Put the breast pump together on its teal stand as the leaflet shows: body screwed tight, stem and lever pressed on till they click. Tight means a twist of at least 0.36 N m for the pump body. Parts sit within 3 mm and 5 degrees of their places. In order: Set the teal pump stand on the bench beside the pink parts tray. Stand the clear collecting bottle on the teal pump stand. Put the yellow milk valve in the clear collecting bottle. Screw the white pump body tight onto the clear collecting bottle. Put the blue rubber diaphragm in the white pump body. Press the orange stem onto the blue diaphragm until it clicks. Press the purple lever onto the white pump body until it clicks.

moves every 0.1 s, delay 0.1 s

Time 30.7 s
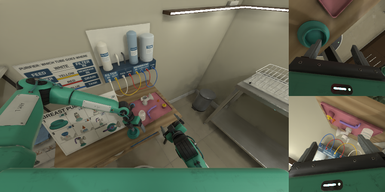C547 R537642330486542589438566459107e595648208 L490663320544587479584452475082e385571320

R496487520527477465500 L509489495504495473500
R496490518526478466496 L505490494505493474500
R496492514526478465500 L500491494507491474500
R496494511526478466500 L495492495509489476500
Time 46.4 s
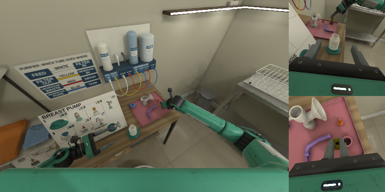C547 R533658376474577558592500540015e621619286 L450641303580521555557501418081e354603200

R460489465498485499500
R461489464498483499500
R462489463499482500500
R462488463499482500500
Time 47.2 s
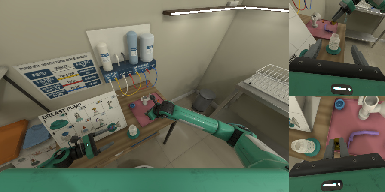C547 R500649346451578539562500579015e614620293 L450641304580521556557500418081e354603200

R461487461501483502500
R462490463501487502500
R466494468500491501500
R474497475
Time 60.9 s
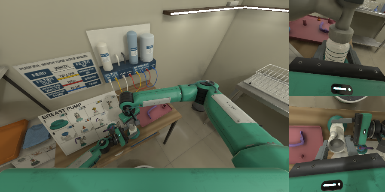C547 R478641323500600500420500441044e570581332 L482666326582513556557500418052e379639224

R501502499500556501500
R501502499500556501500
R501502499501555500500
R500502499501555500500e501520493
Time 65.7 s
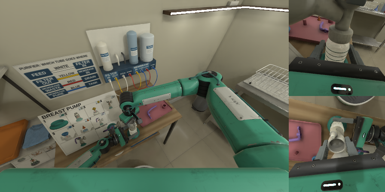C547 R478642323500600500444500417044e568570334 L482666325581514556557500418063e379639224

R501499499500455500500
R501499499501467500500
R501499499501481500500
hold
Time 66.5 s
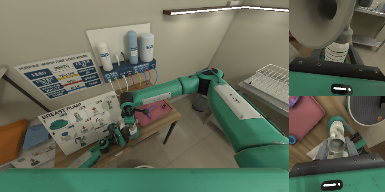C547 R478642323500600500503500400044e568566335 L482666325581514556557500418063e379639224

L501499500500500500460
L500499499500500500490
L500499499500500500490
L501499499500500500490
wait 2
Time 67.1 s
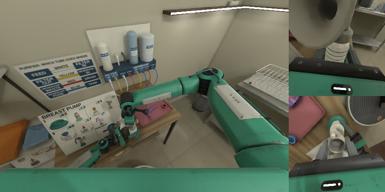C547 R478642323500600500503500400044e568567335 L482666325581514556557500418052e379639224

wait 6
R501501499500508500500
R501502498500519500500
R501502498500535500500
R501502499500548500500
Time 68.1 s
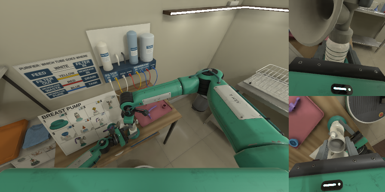C547 R478642323500600500490500401044e568567334 L482666325582514556557500418052e379639224

R501502499499556501500
R501502498500557501500
R501502498500558501500
R500502498500558501500
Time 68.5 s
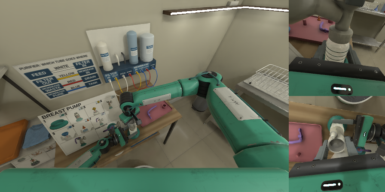C547 R478642323500600501425501434044e569571334 L482666325582514556557501418052e379639224

R500502498500557501500
R500502498500557501500 L502499500
R500502499500557501500
R500501499500557502500
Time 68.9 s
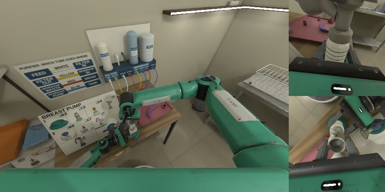C547 R478642323501600500401501512044e569575333 L482666325582513556557501418052e380639223

R500501499500557502500
R500501498501557502500
R500501498501557501500
R500501499501557501500
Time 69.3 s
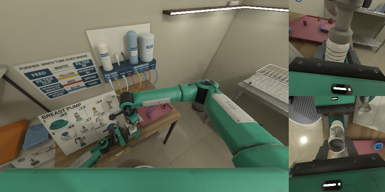C547 R478642323501600500442501582044e570581332 L482666326581513556557501418052e380639223

R500501499501557501500 L502499499
R500501499501557501500
R500501499501558501500
R500501499501558501500
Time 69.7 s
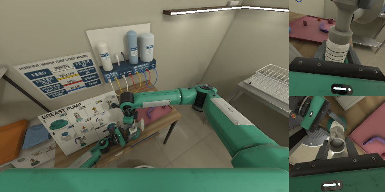C547 R478642323501600499522500598044e570587330 L482666326581513557557500418052e380640223

R500501499501558501500e501522492
R500501500501556501500
R501501500501549501500
R501500499501541500500
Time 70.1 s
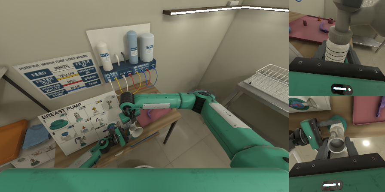C547 R478642323500600499586500550044e570595327 L482665326581513557557500418052e380639224

R501500499501531500500
R500500499501524500500
R501500499500518500500
R501501500500514500500
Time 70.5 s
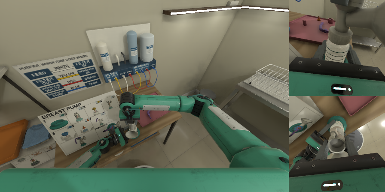C547 R478642323500600500600500504044e570599326 L482665326582513556557500418052e379639224

R501501500500509501500
hold
hold
R500500499501502500518 L501499500500498500528
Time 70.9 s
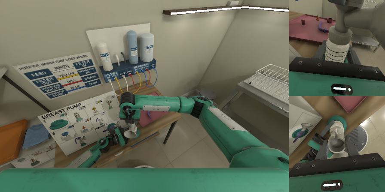C547 R478643323500600500600500493044e570601325 L482666325583514555555500417052e379639225

hold
hold
hold
R501497500 L499499498
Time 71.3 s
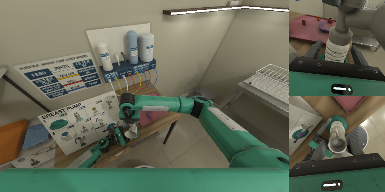C547 R478643323500600500600500492062e570601325 L482665326582514556556499417080e379639225

R501489500e501488505 L493498494
R501479500e501476510 L485496490
R501470502e500473511 L478495484
R500468508501499501500e501469512 L473493480
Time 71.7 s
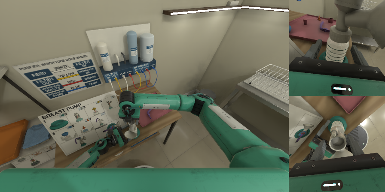C547 R478639323500600500600500491062e570596327 L479665323582514556557499418080e378638221

R499476522503494503500e507467511 L469488478500500501500
R499488538507488506500e513476506 L468480478500502501500
R499503548511482509500 L473468483500504501500
R499516551515477511503 L480459488499505502500
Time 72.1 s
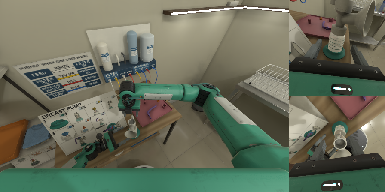C547 R477629333495600505600505500062e572584331 L466660315582515555556500417080e370629210

R499525549519475511500 L485453493499506502500e456454520
R499529547521475510495 L486451495499506502500e460452522
R499532545522475508500 L483452495499506502500e468453514
R499533543523476507500 L479455494499506502500
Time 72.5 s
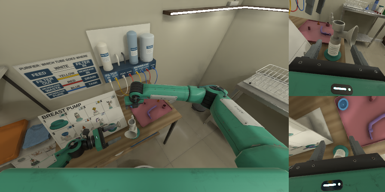C547 R476638354476594524592514536065e582587329 L458641311586518548549500413080e353609215

R498535539523478506500 L479466493500504501500
R498535536522481505500 L481477493500502500500
R499533530516487503500 L485486494
R500528522508494502500e495511497 L491492496
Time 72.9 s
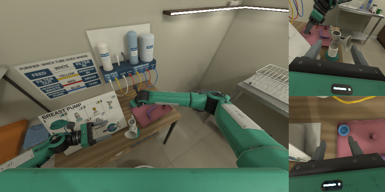C547 R475653372458581542574504567060e587594325 L449627309588521542543500410080e345593214

R499520514504498501500 L496496498
R500513508
R501505503
hold
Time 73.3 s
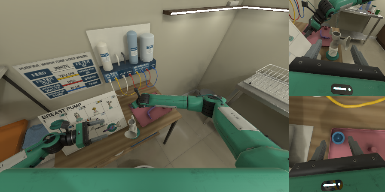C547 R475662379454577545570500571060e585597324 L446625308588521542543500410080e345592211

hold
hold
hold
R496507503
R492515506
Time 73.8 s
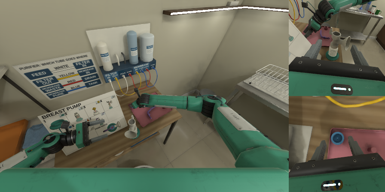C547 R475663379454576545570500571060e585598324 L446625308588520542543500410080e345592211

R491518507
R493515507
R496511504 L501499498
R499507502 L501499498
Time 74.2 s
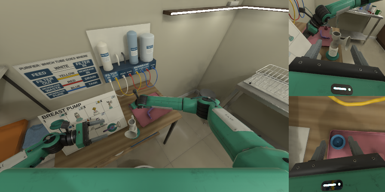C547 R471670383454577545570500571060e579601323 L446625308588520542543500410080e345592211

R499504501
R499502500
hold
hold
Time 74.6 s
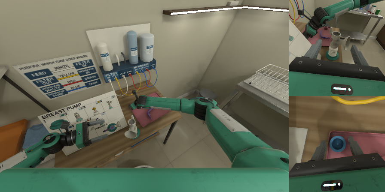C547 R470672384454576545570500571060e577602323 L446625308588520542543500410080e345592211

R501499499500500500460
R501499499500500500460
R501499499500500500460
R501499499500500500490
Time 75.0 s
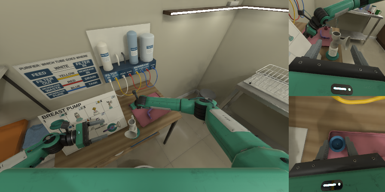C547 R470672384454577545570500571043e577602323 L446625308588520542543500410080e345592211

R501498499500500500490
R500494500500500500490
R500489500
R500484499
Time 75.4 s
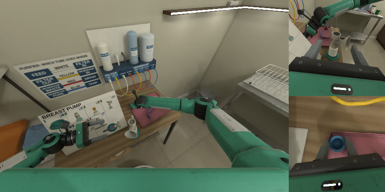C547 R470671384454577545570500571043e577602323 L446625308588520542543500410080e345592211

R501482499e503489505
R501487499
hold
hold
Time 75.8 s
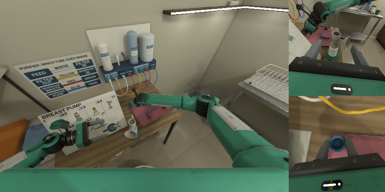C547 R470666384454577545570500571043e578598325 L446625308588520542543500410080e345592211

hold
R504492494
R508483488
R511472483
R511464478
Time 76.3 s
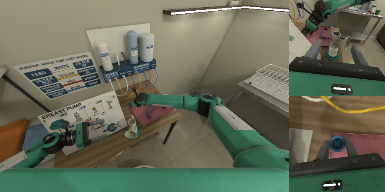C547 R471663381454577545570500571043e581597325 L446625308588520542543500410080e345592211

R509459474499501500500e519483501
R507459472e516482502
R505459469500501500500e513484502
R505461466500502500500e512487501
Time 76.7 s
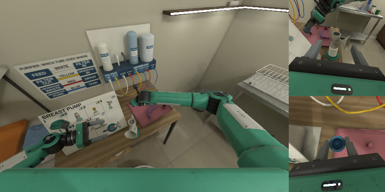C547 R475647372455577545571500571043e589591325 L446625308588520542543500410080e345592211

R504462464e508486502
R504464463500502500500e506487502
R503465460500502500500e503488503
R502469459e500490503
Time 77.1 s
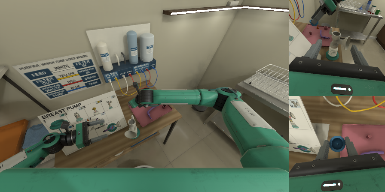C547 R477631357456576547573500569043e594586325 L446625308588520542543500410080e345592211

R502475455499501500500e496494503
R501481452499502500500e491499503
R501491453e490503503
R500500458500501500500
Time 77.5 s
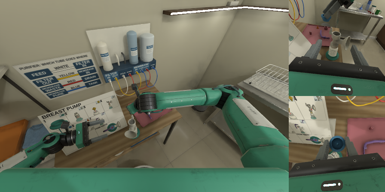C547 R478620338457577548574500567043e593583327 L446625308588520542543500410080e345592211

R500508469
R500511480
R500510490
R500507495
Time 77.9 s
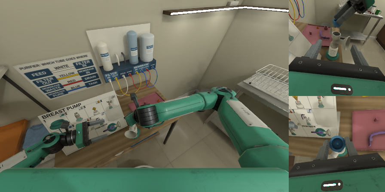C547 R477622325457577548575500566043e589587327 L446625308588520542543500410080e345592211

R501503498
hold
hold
hold
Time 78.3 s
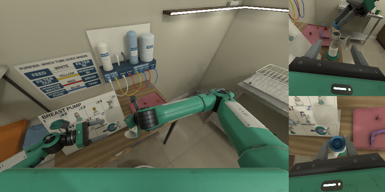C547 R477624324457577548575500566043e589589326 L446625308588520542543500410080e345592211

R502506499
R502513499
R502515499
R502514500
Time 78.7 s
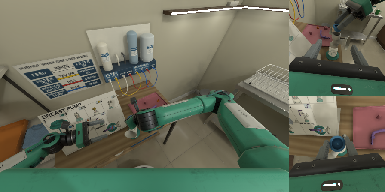C547 R478628324457577548575500566043e589590326 L446625308588520542543500410080e345592211

R502512500e501504497
R501511499e500501499
R501508499e500502499
R501506499e500504498
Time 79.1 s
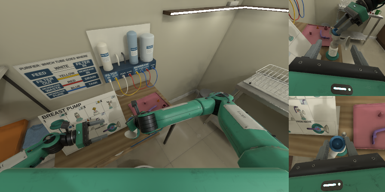C547 R478633325457577548575500566043e590593324 L446625308588520542543500410080e345592211

R501504499
R501502499500500500515
R501500499500500500511
hold
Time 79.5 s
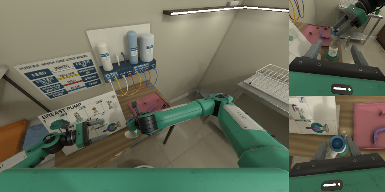C547 R478635325457577548575500566057e590594324 L446625308588520542543500410080e345592211

R501499499
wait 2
R503489497
R507479496
R515477503
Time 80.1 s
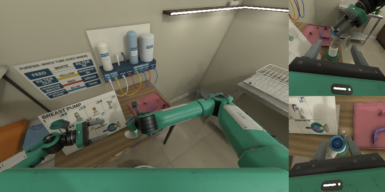C547 R478633324457577548575500566054e591593324 L446625308588520542543500410080e345592211

R523481514500501499500
R531493527500503499500
R535504536500505500500e539489486
R536513541500506500500e536493484
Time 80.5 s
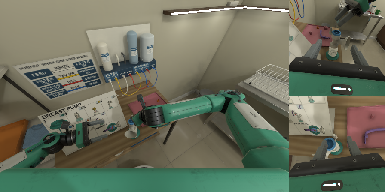C547 R487626330459577549576500565054e600587323 L446625308588520542543500410080e345592211

R533517542500506500495e529498484
R531520542500507500500e524501485
R532520542500508500492e520500487
R531522540500507500500e516503488
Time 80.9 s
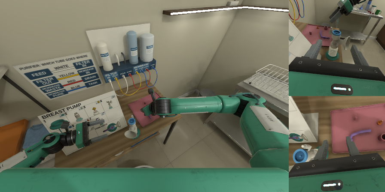C547 R500634348464577552582500558049e613586316 L446625308588520542543500410080e345592211

R530523540500507500494e512504490
R529523539501507501500e509504492
R529523538501508501500
R529525538501508500500
